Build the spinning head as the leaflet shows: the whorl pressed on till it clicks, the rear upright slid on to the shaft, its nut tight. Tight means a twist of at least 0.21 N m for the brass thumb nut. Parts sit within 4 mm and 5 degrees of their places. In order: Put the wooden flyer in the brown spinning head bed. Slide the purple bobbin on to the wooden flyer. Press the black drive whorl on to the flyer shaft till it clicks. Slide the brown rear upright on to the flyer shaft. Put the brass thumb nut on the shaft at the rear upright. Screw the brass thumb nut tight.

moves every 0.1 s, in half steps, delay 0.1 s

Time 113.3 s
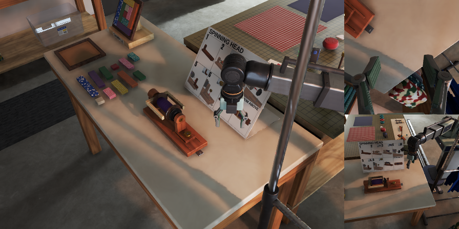C544 R535705449500600500599500487070e558653443

done
